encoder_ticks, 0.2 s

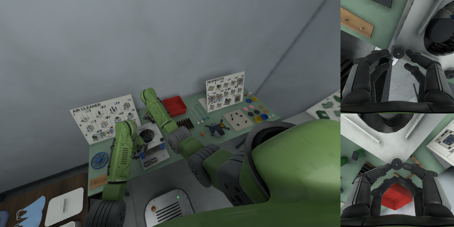R joints -12 29 19 53 134 123 106, 621 -98 175, 5 -5 -100, 73 68 0, 21, tips 18 -19 146, 18 19 146, -18 8 147, -18 -7 147. L joints -21 -25 68 62 132 136 -91, 418 56 174, -6 -4 -100, 48 -88 0, 36, tips 19 26 147, 18 -26 146, -18 -25 147, -18 25 146. Torso joints 848. Base. Head -21 52. Camera 105 -27 888, 58 -22 -79, -35 -94 0
1910,2377,2269,2653,3572,3446,3252,21,18,-19,146,18,19,146,-18,8,147,-18,-7,147,1813,1761,2822,2753,3550,3598,1014,36,19,26,147,18,-26,146,-18,-25,147,-18,25,146,848,0,0,2048,1814,2636

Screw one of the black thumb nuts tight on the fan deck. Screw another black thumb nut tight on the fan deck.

1910,2379,2267,2650,3573,3446,3250,33,19,-26,146,18,27,146,-18,19,147,-18,-18,147,1813,1763,2821,2751,3550,3598,1014,36,19,26,147,18,-26,146,-18,-25,147,-18,25,146,848,0,0,2048,1814,2636
